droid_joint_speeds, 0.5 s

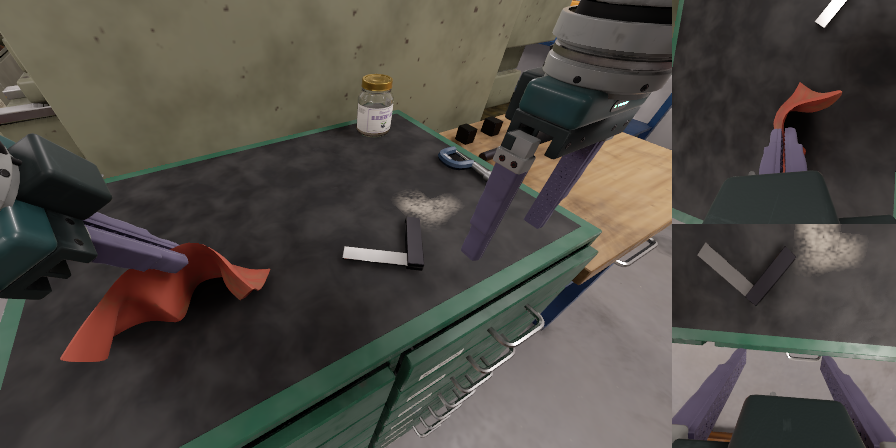R joints 15 56 -23 118 59 -101 37, 270 -280 992, 0 0 -100, 0 -100 0, 80. L joints 56 29 -77 99 49 -61 -13, 393 17 988, 34 -37 -86, -94 -20 -29, 2. Torso joints 701. Head -28 44. Camera 173 -39 1191, 64 -34 -69, -47 -88 0

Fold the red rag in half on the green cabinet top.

[0.00, 0.00, 0.00, 0.00, 0.00, 0.00, 0.00, 0.00, -0.49, 0.00, -0.26, 0.42, -1.35, -0.13, 0.57, 1.00, 0.000, 0.00, 0.00]
